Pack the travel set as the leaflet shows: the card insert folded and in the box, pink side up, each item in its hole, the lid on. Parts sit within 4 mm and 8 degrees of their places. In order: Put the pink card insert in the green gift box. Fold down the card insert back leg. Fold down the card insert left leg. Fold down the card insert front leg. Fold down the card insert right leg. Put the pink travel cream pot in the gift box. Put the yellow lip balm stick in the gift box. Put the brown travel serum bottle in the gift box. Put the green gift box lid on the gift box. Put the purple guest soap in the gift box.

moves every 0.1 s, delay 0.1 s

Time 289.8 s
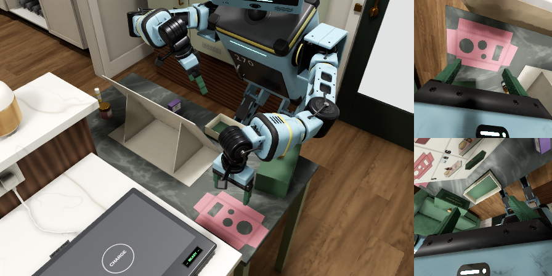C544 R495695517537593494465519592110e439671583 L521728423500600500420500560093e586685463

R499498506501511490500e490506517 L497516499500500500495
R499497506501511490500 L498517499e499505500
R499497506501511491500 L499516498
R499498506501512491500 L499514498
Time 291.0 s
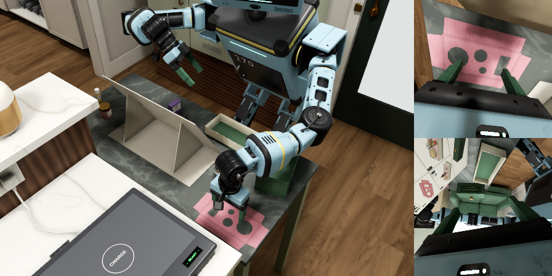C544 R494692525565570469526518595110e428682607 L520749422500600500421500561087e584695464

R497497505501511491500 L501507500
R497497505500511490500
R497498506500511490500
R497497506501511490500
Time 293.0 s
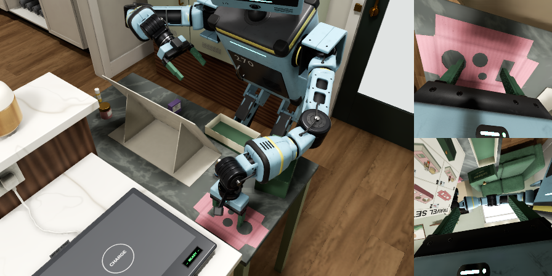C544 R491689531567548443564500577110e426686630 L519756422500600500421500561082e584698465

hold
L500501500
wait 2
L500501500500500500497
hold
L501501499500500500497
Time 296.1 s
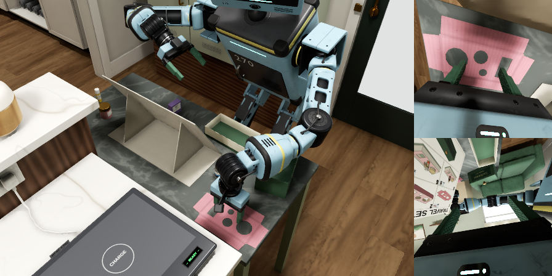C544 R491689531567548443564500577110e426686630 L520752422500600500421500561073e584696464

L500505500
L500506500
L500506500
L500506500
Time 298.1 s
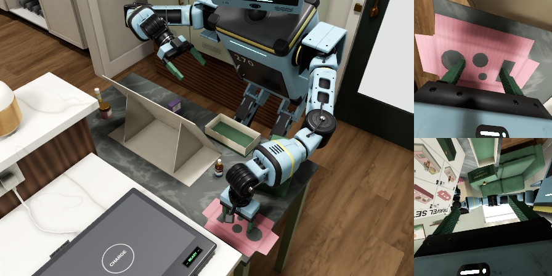C544 R491689531567548443564500577110e426686630 L528756416500600500421500561079e589697464

L512501491
L512501492
L511501492
L508501493
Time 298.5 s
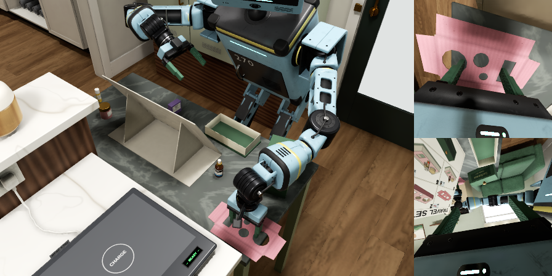C544 R491689531567548443564500577110e426686630 L533756412500600500420500561079e591697463

L507501494
L505501496
L504501497
L503501498
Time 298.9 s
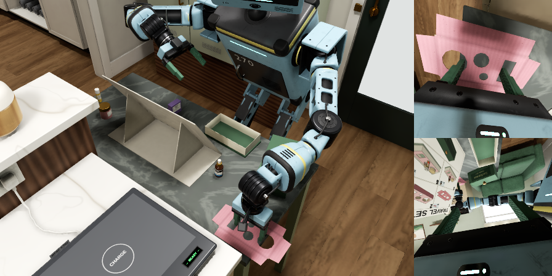C544 R491689531567548443564500577110e426686630 L536756410500600500421500561079e592697463

L502501498
hold
hold
hold
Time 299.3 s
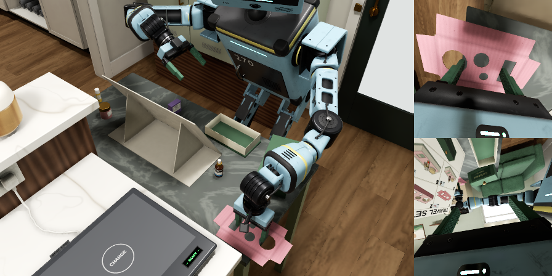C544 R491689531567548443564500577110e426686630 L537756409500600500421500561079e592697463

L499500500500500500503
L499498501
L499494501
L500490500
L500487499
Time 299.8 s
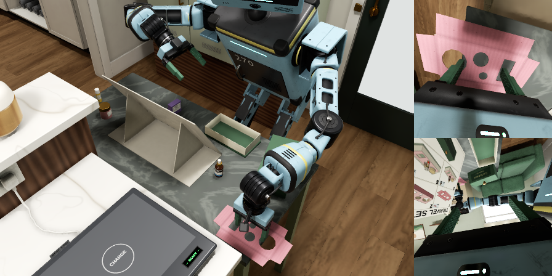C544 R491689531567548443564500577110e426686630 L536754409500600500421500561082e592696463

L501486499500500500497
L503484499500499501500
L505481498501499502497
L508483497502498506500
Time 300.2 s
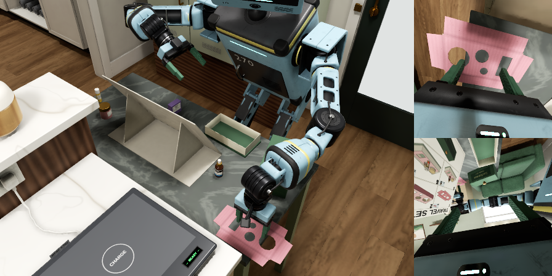C544 R491689531567548443564500577110e426686630 L537748409499600500420499560076e594693462

L511488497502496509497
L513493497502494512500
L514496497503494514500e534502499
L515497497503494514500
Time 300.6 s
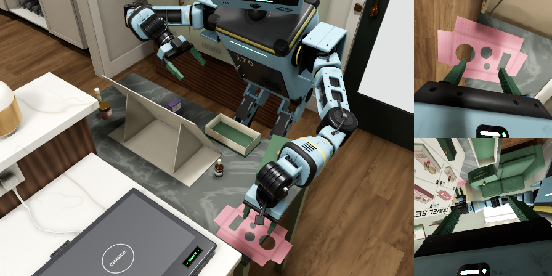C544 R491689531567548443564500577110e426686630 L541743408487599502418488555073e603694462

L514497497503494514497
L514497497503494514500
L515497497503493514497
L515496496503493514500
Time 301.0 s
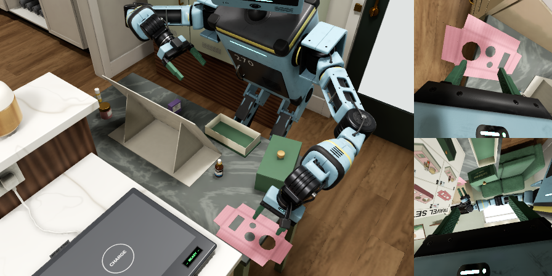C544 R491689531567548443564500577110e426686630 L548742407466594504418468547070e617695463

L515496496503494514497
L515496497503494514500
L515496497503494514497
L515495496503494514500
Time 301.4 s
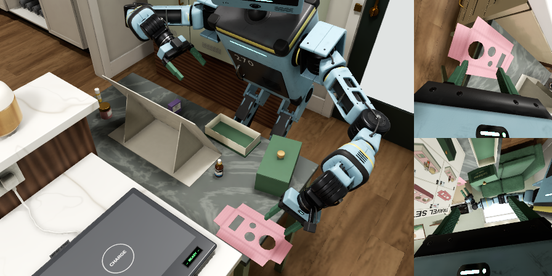C544 R491689531567548443564500577110e426686630 L554740405447584503422449537064e629698466

L515496497503494514500
L514498498503494514500
L513500499503494514497
L511503500502494514500
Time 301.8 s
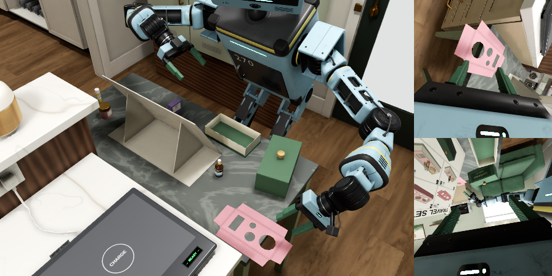C544 R491689531567548443564500577110e426686630 L561738404430571501432432528061e639700470

L510505501502493514497
L509506502503493514500
L509506502503494514497
L509507502503494514500
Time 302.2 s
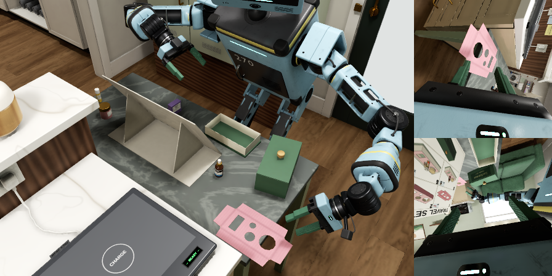C544 R491689531567548443564500577110e426686630 L565740404416555495445418519055e648702475

L509507502503494514497
L509507502503494514500
L510507502503494514497e509514511
L510506502503493514500
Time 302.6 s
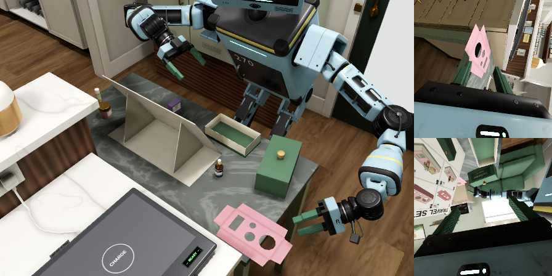C544 R491689531567548443564500577110e426686630 L569743405408536489462408511049e653705479

L509507502503494515497e506522513
L507509502502494515500
L506515502503494514500
L504517501502494512500e492537516
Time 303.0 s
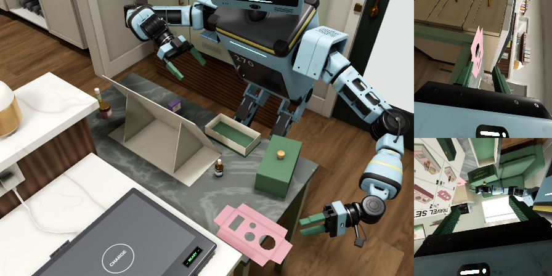C544 R491689531567548443564500576110e426687630 L573746406403516481483402504043e655715485

L501519501502495510497e487536515
L499517501502497507500
L498513501501498505500
L499507500
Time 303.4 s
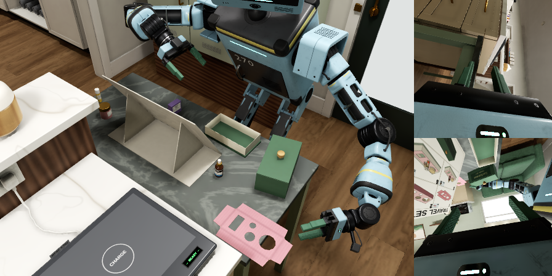C544 R491689531567548443564500577110e426686630 L574754407403502475498400500040e651729490

hold
hold
hold
L497500499500500500503e497506502
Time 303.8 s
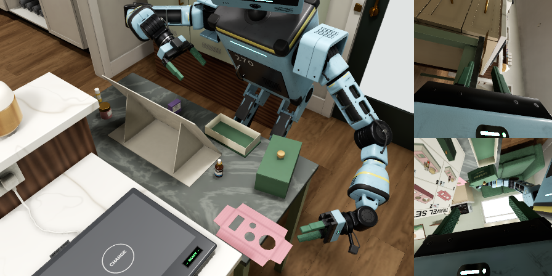C544 R491689531567548443564500577110e426686630 L574756407404500473500400500040e650731491

L493500498500500500495
L489500498500500500494e490508500
L487498496
L483500496500500500494e484510498
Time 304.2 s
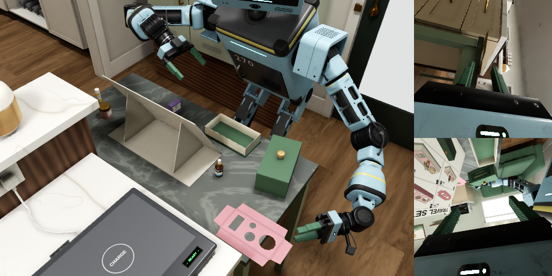C544 R491689531567548443564500577110e426686630 L570755405404500473500400500037e646734491

L480500495
L478501494500500500494e480511497
L479500494e479511497
L482500495501500500496
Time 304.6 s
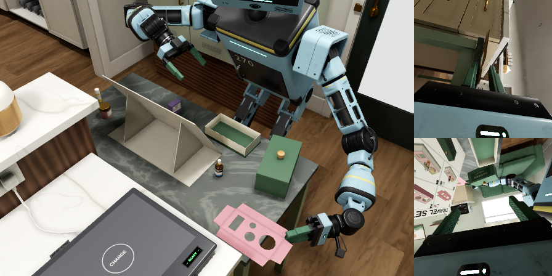C544 R491689531567548443564500577110e426686630 L562756403404500474500400500025e640737490

L486500495500499500495e484506498
L489501497
L491501498500500500500
hold
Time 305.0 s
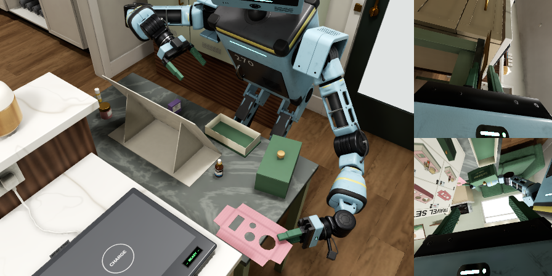C544 R491689531567548443564500577110e426686630 L556756402404500473500400500020e633740489

hold
hold
L500500500500500500494
hold
hold
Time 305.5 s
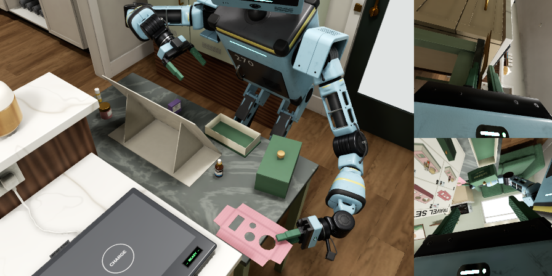C544 R491689531567548443564500577110e426686630 L556756401404500473500400500020e632740488

L500500500500500500495
hold
hold
L500500500500500500497
